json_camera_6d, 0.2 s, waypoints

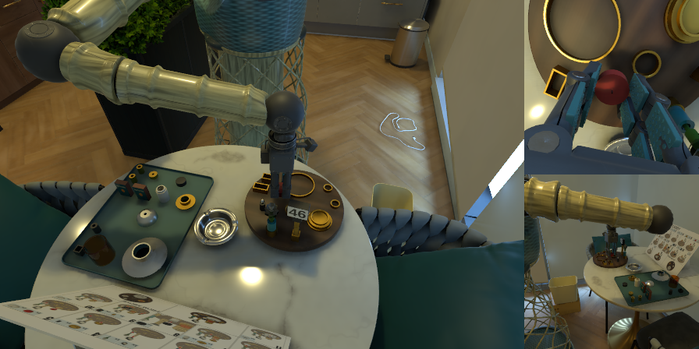R 48 29 797, 2 69 73, -4 73 -69, 36. Camera 1431, -3 -69 -72
{"arm": {"position": [0.048, 0.029, 0.797], "rotation": [0.999, 0.016, -0.039, -0.038, 0.727, -0.686], "gripper": 0.036}}

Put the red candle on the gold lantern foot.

{"arm": {"position": [0.092, 0.051, 0.780], "rotation": [1.000, -0.022, -0.003, 0.014, 0.726, -0.687], "gripper": 0.026}}
